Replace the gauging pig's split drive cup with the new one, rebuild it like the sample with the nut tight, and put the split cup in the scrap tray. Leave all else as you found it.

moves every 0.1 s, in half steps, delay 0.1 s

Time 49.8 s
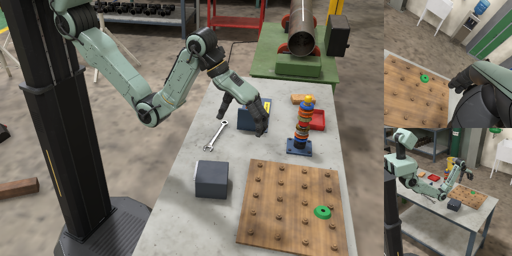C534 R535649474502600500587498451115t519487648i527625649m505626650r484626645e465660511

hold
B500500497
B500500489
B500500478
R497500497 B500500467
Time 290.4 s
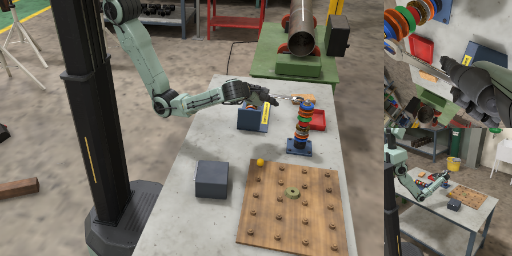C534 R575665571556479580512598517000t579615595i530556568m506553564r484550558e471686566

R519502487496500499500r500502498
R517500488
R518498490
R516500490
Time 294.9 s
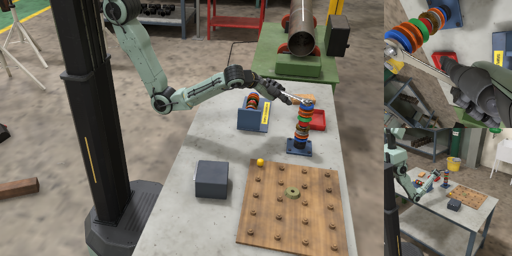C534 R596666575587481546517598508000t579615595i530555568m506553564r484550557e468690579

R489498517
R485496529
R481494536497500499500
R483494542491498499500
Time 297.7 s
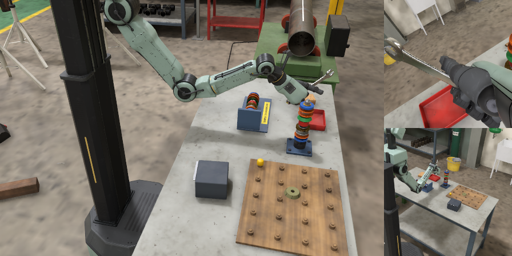C534 R617692589545565562557532425000t579615595i530555568m506553564r484550557e491679585

R512518485470482504500
R510518486470480504500
R509520484470480504500
R509518482470480504500
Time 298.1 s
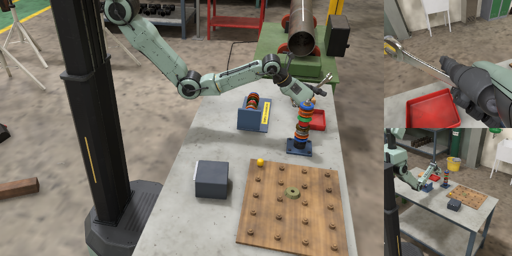C534 R619698585533580550568517429000t579615595i530555568m506553564r484550557e495675585

R508518480470480506500
R507516478470480506500
R507516478470480506500
R507518476471480508500
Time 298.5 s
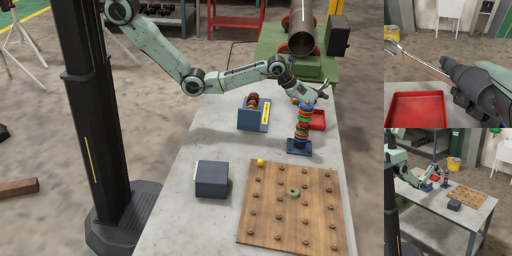C534 R620703579521591535578506438000t579615595i530555568m506553564r484550557e499672585

R507516476473480507500
R506516475473480507500
R505512473473478507500
R506512475474478509500
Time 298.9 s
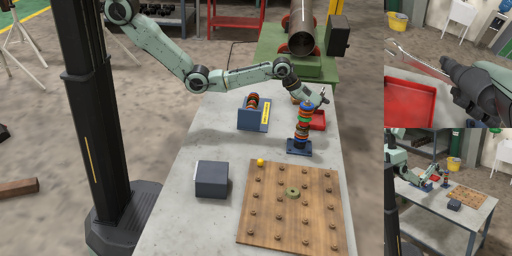C534 R621708573511598518587499451000t579615595i530555568m506553564r484550557e503668584

R504512475474478509500
R504514475474478509500
R504520475474480509500
R503528480479484505500
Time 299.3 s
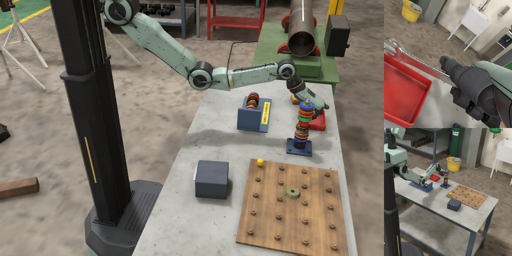C534 R621712566501600498594499467000t579615595i530555568m506553564r484550557e507664584

R502534487486488503500
R500522494494494502500
R499504498
hold
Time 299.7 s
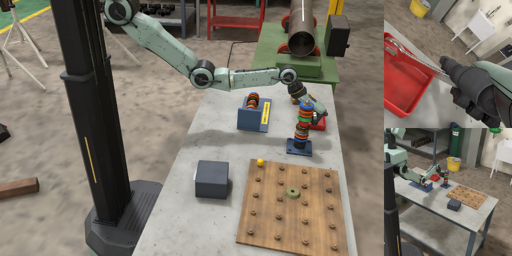C534 R621718563498599489597499474000t579615595i530555568m506553564r484550557e508663584

hold
R504516499499498498500
R508534499
R506538500502498499500
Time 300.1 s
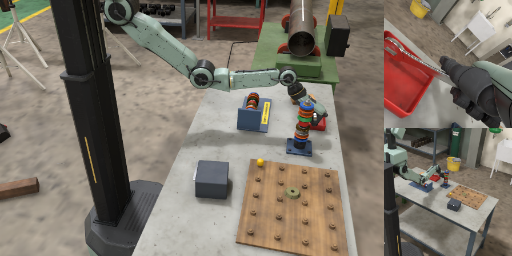C534 R622720563499599488597499475000t579615595i530555568m506553564r484550557e508663584

R503530501502498499500i500501497m501501497r500501498
R494518502i500500506m500500508r500499508
R488506502i500501508m500503514r500502515
R484506503i500509525m500512529r500511530
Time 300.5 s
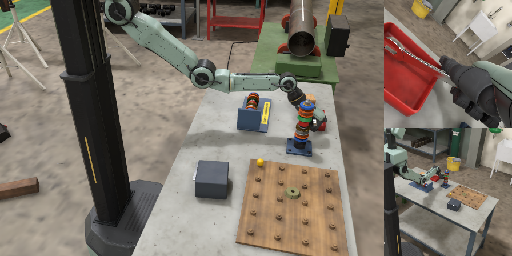C534 R622726563499599490597499476000t579615595i530555571m506553567r484549561e509662583

R489502504i500516532m500518538r500517539
R493502505i500523534m500522538r499530543
Ri501536531m500520529r498537535
Ri503550522m500527523r498535523
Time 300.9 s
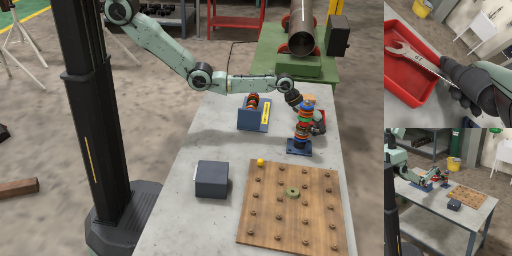C534 R620727564499599489597499476000t579614596i530574610m506573613r484572611e506665584

Ri502538510m500524515r499516508
Ri500510503m500517509r500504504
Ri499487499m500508503r500498501
hold
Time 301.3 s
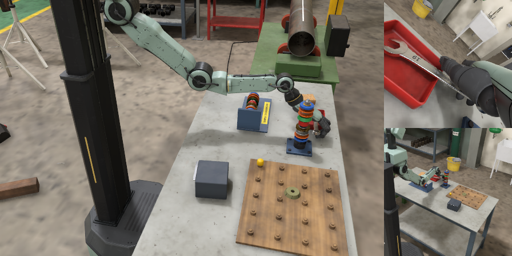C534 R620726564499599489597498476000t579614596i531611627m506599632r482596626e506665584

Ri499490499
Ri499495500
hold
hold
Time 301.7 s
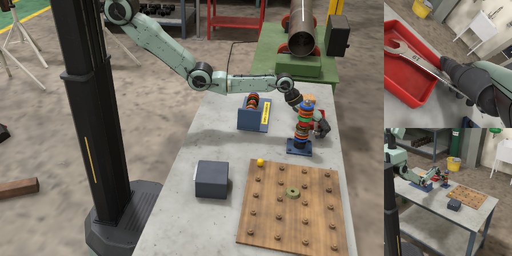C534 R620726564499599489597498476000t579614596i530597626m506601633r482595626e506665584

R508496497
R520492495
R522476496
R516456503
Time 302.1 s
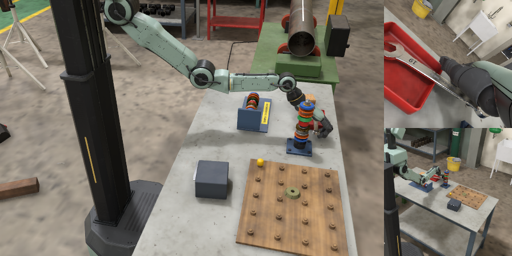C534 R622725563499599489597499476000t579614596i530597626m506601633r482595626e509663584

R508446506
R502450506
R501466504
hold
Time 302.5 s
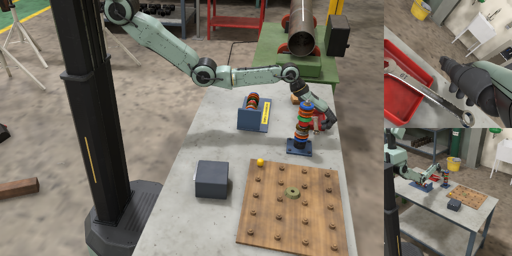C534 R624714564499599489597498476000t579614596i530597626m506601633r482595626e510660584

hold
R500500500
hold
Rt504496502i500501503m500499500
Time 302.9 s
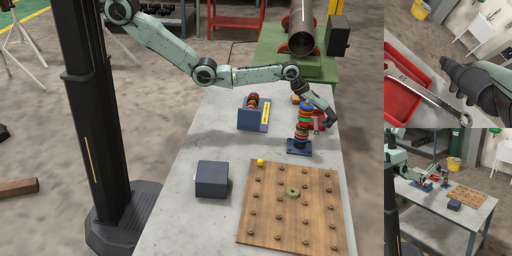C534 R624714564499599489597498476000t579614596i530597626m506601633r482595626e511660584

Rt514471519i498507514m499486496r501493498
Rt505434542i494518522m500468487r501475492
Rt469404550i493522518m501461471r503460474
Rt435404534i492517507m502468463r503464462
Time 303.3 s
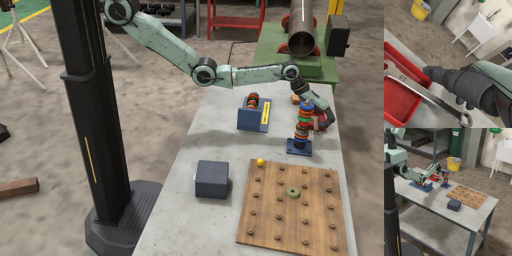C534 R624714564499599489597498476005t591571625i526612646m506577624r483578621e511660584

Rt438436512m501483473r503480468
Rt467467498i497502499
Rt485488497m500498495r501499492
Rr500499494
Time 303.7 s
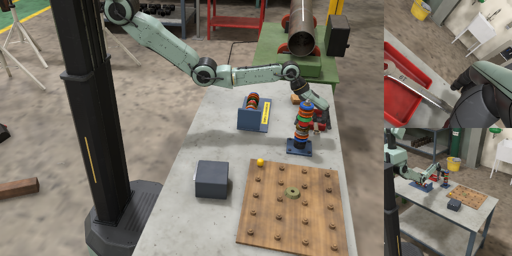C534 R624714564499599489597498476080t526489648i519623649m507553592r486549585e511660584

Rr500499496
Ri500503499
Rt499505501i500499500
R504498505498500501500
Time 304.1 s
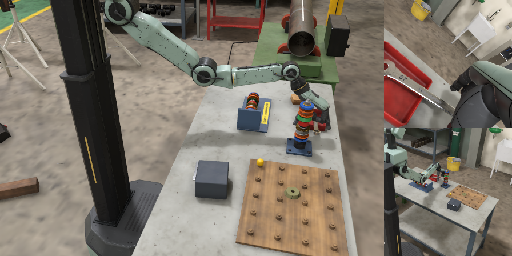C534 R624714564499599489597498476081t520487648i519623649m508553589r487548580e511660584

R508496512t500505501i500498501
R507496514496500499500t500506500i500499499
R507496514i500497499
R507496514497498499500t500504500
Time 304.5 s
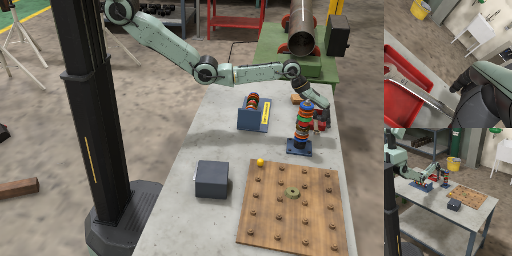C534 R625713566499599487597498476070t520496649i520617650m508553589r487548580e512659585

R507496514496498499500t500505500i500495500
R507498513496500499500t500505500i500494500
R508496512t500506500i500493500
R507496514497500499500t500507500i500492500
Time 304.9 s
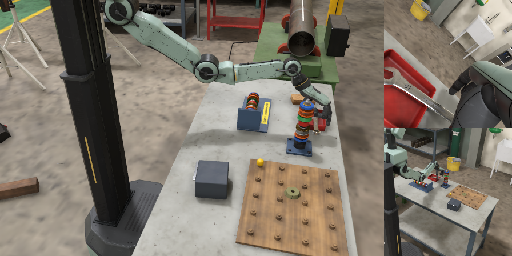C534 R627712570499599485597497477059t520502649i520609650m508553589r487548580e513657588

R507496514496500499500t500509499i500491496
R507500514496500499500t500510495i500490491
R507500514t500511487i501490486
R507502513497500499500t502511482i502492487
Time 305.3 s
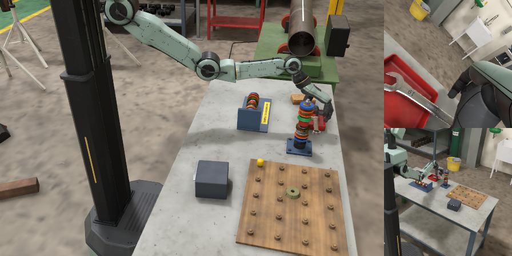C534 R629712572500598482597496477042t520513646i520597643m508553589r487548580e514656589

R508502512496500499500t502508485
R507504514496500499500t502507492i501496495
R507506514t501506497i501495497
R506516511497498499500i501492498
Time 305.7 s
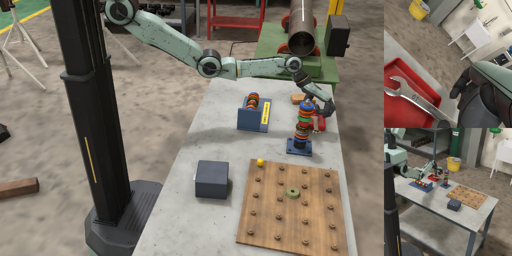C534 R631713575500598479597495477027t522525629i522589632m508553589r487548580e516654592

R505522507t500506500i501497499
R501516504498500501500t500503500i501496500
hold
Rt500501500i500497500
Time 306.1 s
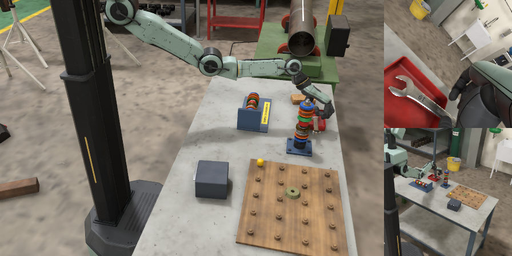C534 R632716576500598478597495477018t523530628i523583630m508553589r487548580e517653593

Rt500500499i500498499
R500502500t500499500i500499500
R503512503t500499500
R506520504502502499500t500504499i500496499m500500498r500500498
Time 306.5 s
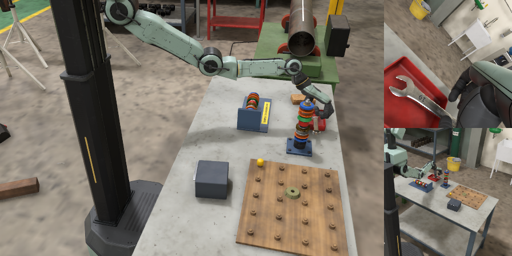C534 R632716576500598478597494477017t522530628i523581630m508553589r487548580e517653593

R506522504t500501500i499500500m501500500r501500500
R503520503t500501501m500500501r500500501
R501518502i500502501r500500501
R500514500
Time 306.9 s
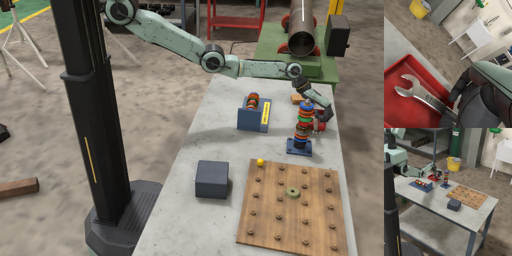C534 R633722577500598479597495477016t522532629i523581630m508553590r487548580e519649593

hold
hold
hold
Rt500502500i500498500
Rt500505500i500495500
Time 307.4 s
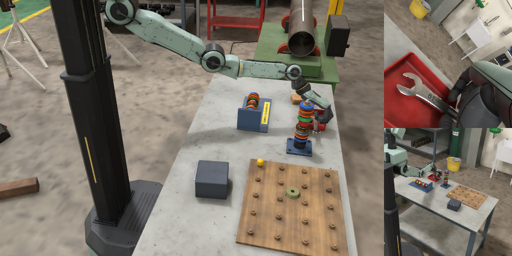C534 R632723577501598479597494477016t522532629i523581631m508553590r487548580e519649593

hold
Ri501495500
Ri501495500
Rt500501500i501495500
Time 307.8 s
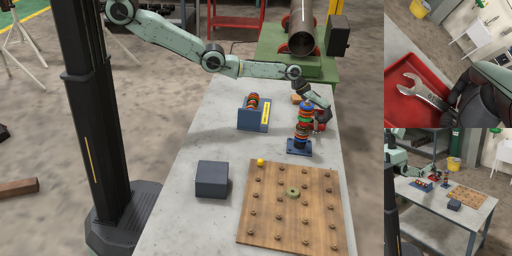C534 R632723577501598479597494477008t522537629i524574631m508553590r487548580e519649593

Rt500502500i500495500
Rt500501500i500498500
Rt500501499i500498499m500500499r500500499
Rt500502498i500497498m500500496r500500497
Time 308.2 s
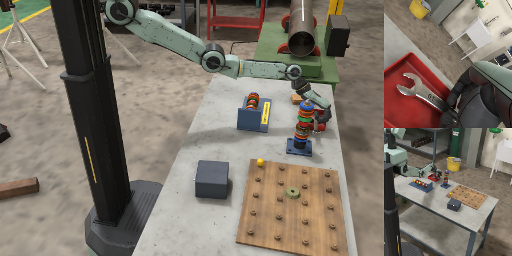C534 R632723577501598479597494477006t522537629i524572631m508553590r487548580e519649593

Rr500500496
Rt500504498i501496498m500500496
Rm500500496r500500497
Rr500501497
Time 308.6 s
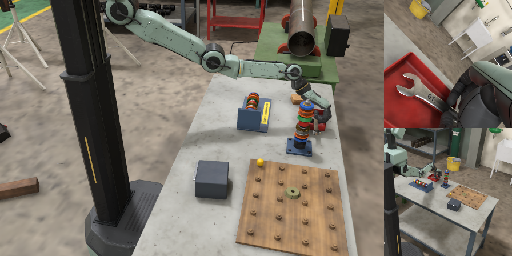C534 R632723577501598479597494477006t522537628i524571630m508553585r487548576e519649593

hold
hold
R500492500
R500484500
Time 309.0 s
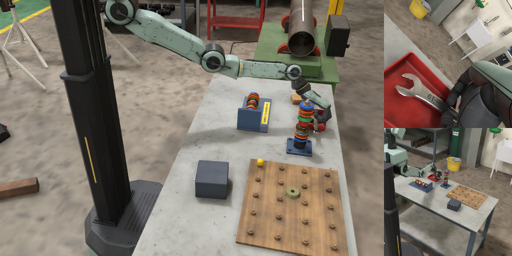C534 R632723577500598479597494477005t522537628i524571631m508553583r487549573e519649593

R502472499
R500462500t501505498i501495498m500500498r500501498
R496444508502500499500
R491432516506500498500t501506498i501494497m500500497r500501497
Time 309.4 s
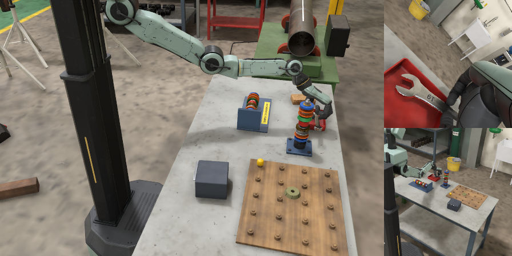C534 R632716578501598479597494476005t523537628i525571631m508553582r487550572e518651593

R482426528512500498500t500507498i501493497m500500497r500501497
R477428538516500498500
R470428542518500496500t500507497m500501497r500501498
R458430544518500496500
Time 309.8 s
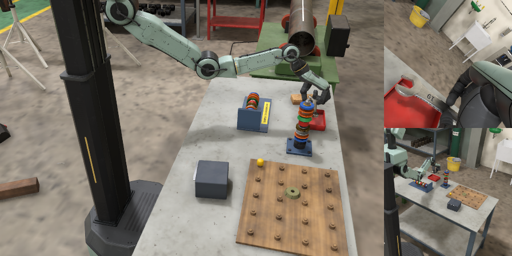C534 R628698586504599490597493476005t523538629i525571631m508553578r487551569e512659594

R455438541516500498500
R461452533513500500500
R472468523509500501500
R487486511
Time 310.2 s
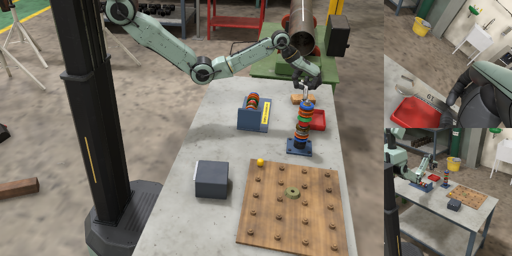C534 R620688593507600499597493475005t523538629i525571631m508554576r487552568e508664595

hold
hold
hold
R500498500 B498500500
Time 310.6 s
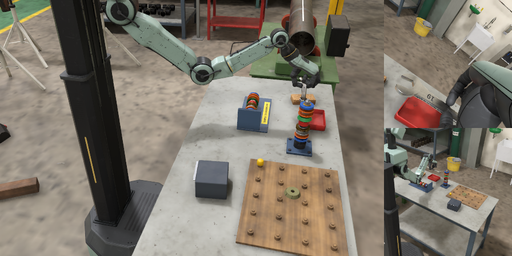C534 R619687594506600500597494475005t523538629i525571631m508554576r487552568e508664596

B490500500
B479500500
B468500500
B459500500
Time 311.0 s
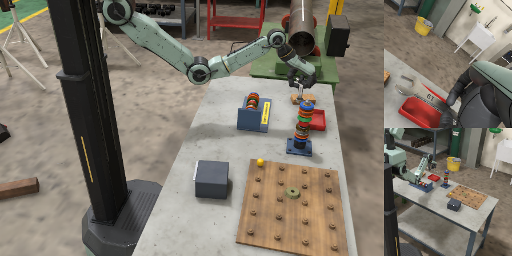C534 R614688596505600500597495475005t523538629i525571631m508554576r487552568e504664597

B451500500
B446500500
B445500500
B445500500
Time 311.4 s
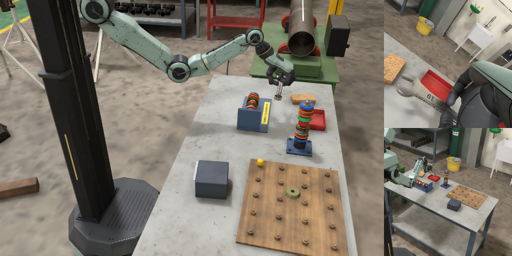C534 R588687602506600500597495475005t523538629i525571631m508554576r487552568e477664603

B448500500
B454500500
B462500500
B471500500
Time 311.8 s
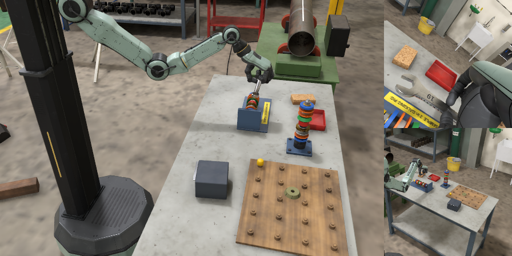C534 R569687606506600500597494475005t523538629i525571631m508554576r487552568e461664607

Ri501492495m500500499 B482500500
hold
hold
hold
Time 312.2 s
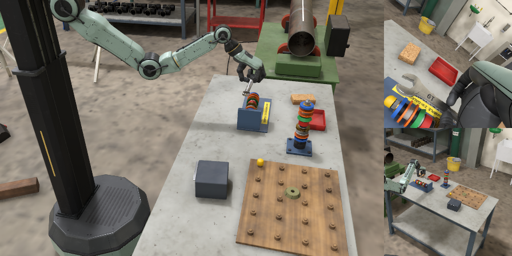C534 R563687607506600500597494475006t523538629i524571631m508554576r487552568e452664609

hold
hold
hold
hold
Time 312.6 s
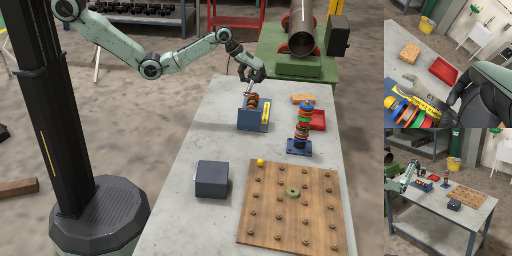C534 R564687607506600500597494475006t523538629i524571631m508554576r487552568e453664609

hold
hold
R498498501
R494498496500496500500
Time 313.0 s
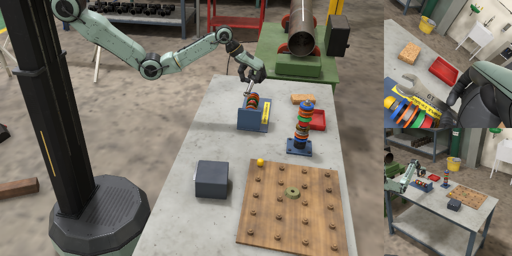C534 R564687607506600500597494475006t523538629i524571631m508554576r487552568e453664609

R481500477500484500500
R470502458500472500500
R464502447500466500500
R462504446500464500500
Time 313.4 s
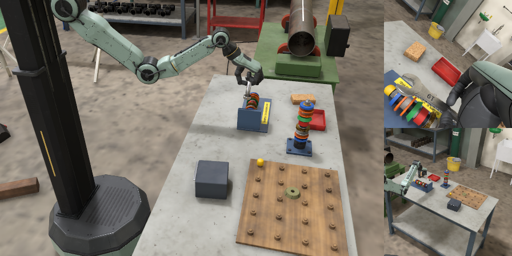C534 R558688600506600500600494494006t523538629i524571631m508554576r487552568e449668602

R460504448502462499500
R460504448502462499500
R462502448500464500500
R462504448501464502500
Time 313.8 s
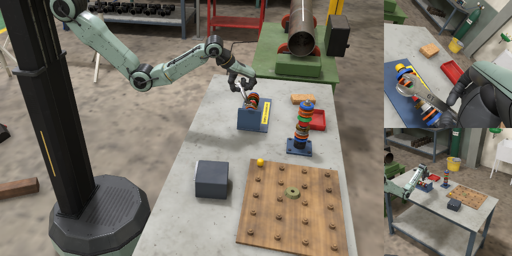C534 R550689590506600502598493519006t523538629i524571631m508554576r487552568e445671595

R462502448501462502500
R462502448501462502500
R462502448501462502500
R463504449500464500500
